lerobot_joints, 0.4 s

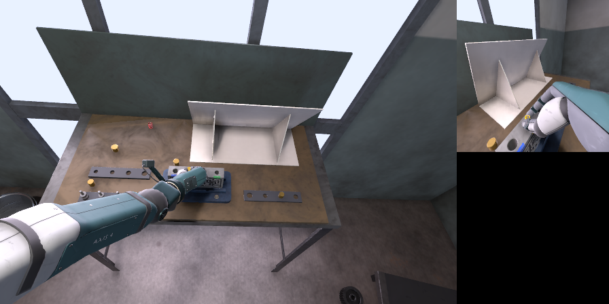R joints 31 31 109 -16 59, 636 -305 981, 68 19 -71, 27 -96 0, 0, tips 15 35 124, 16 55 125, 6 45 62. Torso joints 610. Base. Camera 230 -362 1638, 59 -8 -80, -1 -100 9
{"j1.pos": 31.1, "j2.pos": 30.8, "j3.pos": 109.5, "j4.pos": -15.9, "j5.pos": 58.8, "grip.pos": 0, "thumb_x.pos": 15.1, "thumb_y.pos": 35.0, "thumb_z.pos": 124.1, "index_x.pos": 16.1, "index_y.pos": 55.4, "index_z.pos": 125.2, "middle_x.pos": 6.5, "middle_y.pos": 45.1, "middle_z.pos": 62.5, "t1.pos": 610.4, "forward.pos": 0.0, "left.pos": 0.0, "turn_left.pos": 0.0}

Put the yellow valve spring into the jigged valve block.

{"j1.pos": 31.1, "j2.pos": 31.1, "j3.pos": 109.5, "j4.pos": -16.3, "j5.pos": 58.9, "grip.pos": 0, "thumb_x.pos": 16.1, "thumb_y.pos": 43.0, "thumb_z.pos": 122.1, "index_x.pos": 17.1, "index_y.pos": 48.4, "index_z.pos": 123.2, "middle_x.pos": 6.4, "middle_y.pos": 45.1, "middle_z.pos": 62.3, "t1.pos": 610.4, "forward.pos": 0.0, "left.pos": 0.0, "turn_left.pos": 0.0}
